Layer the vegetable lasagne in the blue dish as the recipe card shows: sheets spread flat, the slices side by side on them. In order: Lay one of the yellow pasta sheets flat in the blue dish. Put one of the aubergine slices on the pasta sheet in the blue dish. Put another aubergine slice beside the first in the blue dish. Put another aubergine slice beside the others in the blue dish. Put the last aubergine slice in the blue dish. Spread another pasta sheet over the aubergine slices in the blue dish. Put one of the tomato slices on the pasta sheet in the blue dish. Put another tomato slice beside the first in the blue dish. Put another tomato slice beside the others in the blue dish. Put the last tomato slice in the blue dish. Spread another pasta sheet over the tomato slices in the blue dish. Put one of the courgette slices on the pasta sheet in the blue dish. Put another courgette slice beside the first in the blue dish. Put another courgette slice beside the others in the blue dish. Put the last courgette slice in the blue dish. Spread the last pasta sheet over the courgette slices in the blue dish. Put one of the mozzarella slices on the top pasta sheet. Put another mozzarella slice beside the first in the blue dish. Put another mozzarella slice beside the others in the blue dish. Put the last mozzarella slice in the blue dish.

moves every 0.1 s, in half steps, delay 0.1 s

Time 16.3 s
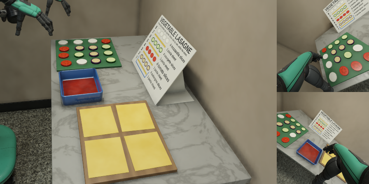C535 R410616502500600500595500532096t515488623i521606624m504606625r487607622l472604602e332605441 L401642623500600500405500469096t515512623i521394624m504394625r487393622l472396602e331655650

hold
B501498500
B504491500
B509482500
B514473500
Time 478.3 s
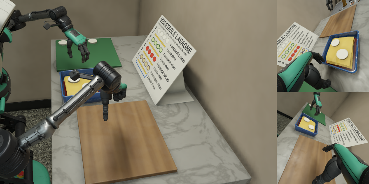C535 R487655441500600499512500599096t515488623i524604625m506606625r490540566l479539560e428638368 L440668556501600500410501544062t515492624i524415625m506414626r490460566l479461559e347646604

L506500595500492500500
L508504594500492500500
L505504591500490500500
L501502589500490500500
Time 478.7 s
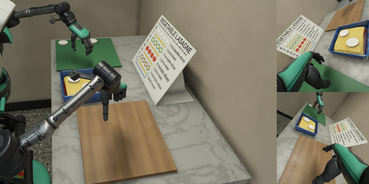C535 R487655441500600499512501599096t515488623i524604625m506606625r490540566l479539560e428638368 L441668573501600500408501540062t515492624i524415625m506414626r490460566l479461559e341644603

L500500588502492499500
L502498591503492500500
L504500592501492502500
L505500597500490500500
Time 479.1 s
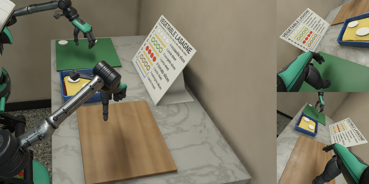C535 R487655441500600499512501599096t515488623i524604625m506606625r490540566l479539560e428638368 L441668591501600500406501534062t515492624i524415625m506414626r490460566l479461559e338642603

L504502595500490500500
L505502594500492500500
L505502594503492500500
L502500597503492500500e525506502
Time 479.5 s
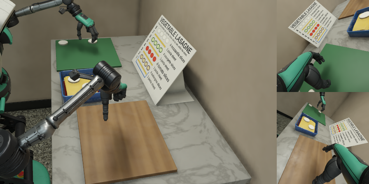C535 R487655441500600499512501599096t515488623i524604625m506606625r490540566l479539560e428638368 L442669610501600499404501529062t515492624i524415625m506414626r490460566l479461559e340643603

L502502597503490500500
L502504594500490500500
L505508591500492500500
L508506591503492500500
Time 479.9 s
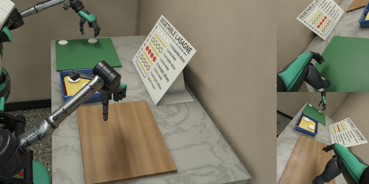C535 R487655441500600499512501599096t515488623i524604625m506606625r490540566l479539560e428638368 L443670629500600499403501522062t515492624i524415625m506414626r490460566l479461559e346645604

L509524580503492500500
L506542564503492500500
L501558541
L499558520
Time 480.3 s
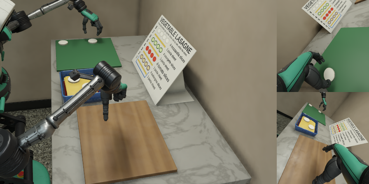C535 R487655441500600499512501599096t515488623i524604625m506606625r490540566l479539560e428638368 L444676644500600500402500517062t515492624i524415625m506414626r490460566l479461559e356648603

L500548506
L500532500
L502516499500500500500
hold
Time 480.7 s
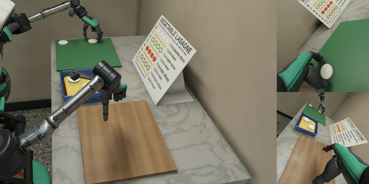C535 R487655441500600499512501599096t515488623i524604625m506606625r490540566l479539560e428638368 L444685646500600501401500517062t515492624i524415625m506414626r490460566l479461559e356651603

hold
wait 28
L498502501
L500508503
L500510503
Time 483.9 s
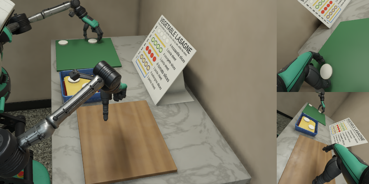C535 R487655441500600499512501599096t515488623i524604625m506606625r490540566l479539560e428638368 L444685646500600500402500517062t515492624i524415625m506414626r490460566l479461559e356651603

L498510501
L498508501
L500508500
L499508498
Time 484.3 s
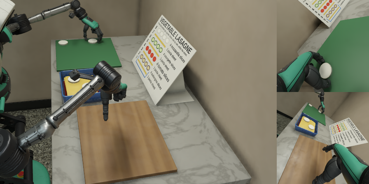C535 R487655441500600499512501599096t515488623i524604625m506606625r490540566l479539560e428638368 L444687646500600500401500517062t515492624i524415625m506414626r490460566l479461559e356652602

L499506498
L500500500
hold
hold
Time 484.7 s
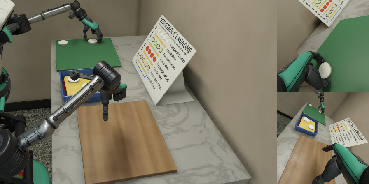C535 R487655441500600499512501599096t515488623i524604625m506606625r490540566l479539560e428638368 L444688646500600500401500517062t515492624i524415625m506414625r490460566l479461559e356652602

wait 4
Lt500497500i500503500m500502500
Lt500495500i500506500m500505500
Lt500495500
Lt500495500i500505500m500505500
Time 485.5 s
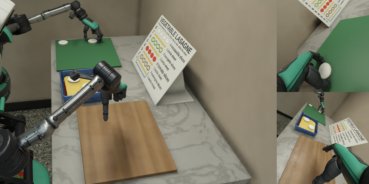C535 R487655441500600499512501599096t515488623i524604625m506606625r490540566l479539560e428638368 L444688646500600500401500517056t515489624i524419625m506417625r490460566l479461559e356652602

Lt500496500i500505500m500505500
Lt500496500i500505500m500505500
Lt500501500i500499500m500505500
Lt500496500i500501500m500501500r500500499
L497500500t500495500r500500498l500499498
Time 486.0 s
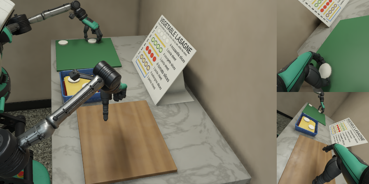C535 R487655441500600499512501599096t515488623i524604625m506606625r490540566l479539560e428638368 L444688646500600500401500517050t515487624i524423625m506422626r490460566l479461559e356652602

Lt500494500i500503500r500500497l501500497
Lm500502500r500500497l501500497
Lm500503499l500499498
Lr500499498
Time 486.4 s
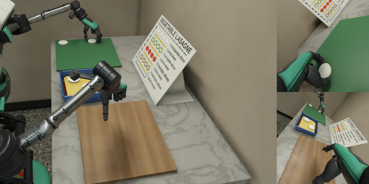C535 R487655441500600499512501599096t515488623i524604625m506606625r490540566l479539560e428638368 L444688646500600500401500517048t515486625i524423625m506421626r490460563l479461556e356652603

L500494500
L500484500
L500466500
L499448498
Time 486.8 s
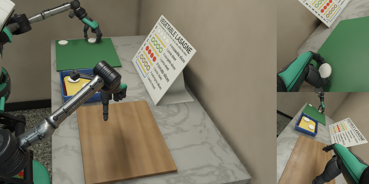C535 R487655441500600499512501599096t515488623i524604625m506606625r490540566l479539560e428638368 L444686646500600500401500517047t515485625i524423625m506422625r490459561l478460556e356651603

L499430493
L501418483500502500500t501495499i499503500l501500499
L505424464500504500500
L508446440500506500500
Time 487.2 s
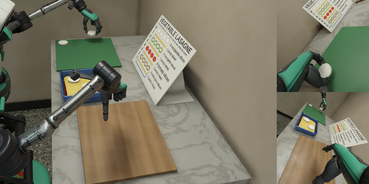C535 R487655441500600499512501599096t515488623i524604625m506606625r490540566l479539560e428638368 L444672644501600500402500518046t515485624i524423626m506422625r490459561l479460555e357648603

L507474420500508500500
L506490410500508500500
L505498405498508501500
L506498404497510500500
